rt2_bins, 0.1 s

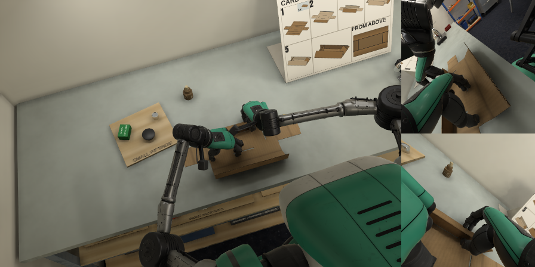R 550 -60 19, 8 0 -100, 99 -15 8, 23, tips 14 26 124, 24 64 125, 7 66 125, -10 41 61, -21 41 55. L 476 67 16, 1 -1 -100, 13 99 0, 65, tips 14 -5 124, 23 -85 125, 6 -86 125, -10 -41 65, -21 -39 59. Base. Camera -3 251 1082, 48 -12 -87, -39 -91 -10

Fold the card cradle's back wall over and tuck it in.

0 129 128 128 129 134 128 225 128 128 128 128 128 128 128 128 128 128 128 128 128 128 128 128 128 128 128 128 128 87 128 128 128 128 128 128 128 128 128 128 128 128 128 128 128 128 128 128
